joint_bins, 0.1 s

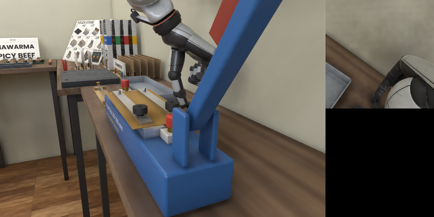R joints -1 13 90 -14 47 -10, 716 28 31, -1 0 -100, 100 -1 -1, 7, tips 21 45 176, 23 84 178, 10 64 89, -14 61 80, -31 59 72. Torso joints 203. Base. Camera 411 -507 205, 37 88 -31, 92 -39 0

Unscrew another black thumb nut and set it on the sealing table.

128 128 128 128 128 128 0 128 128 128 128 128 128 128 128 128 128 128 128 128 128 128 128 128 128 128
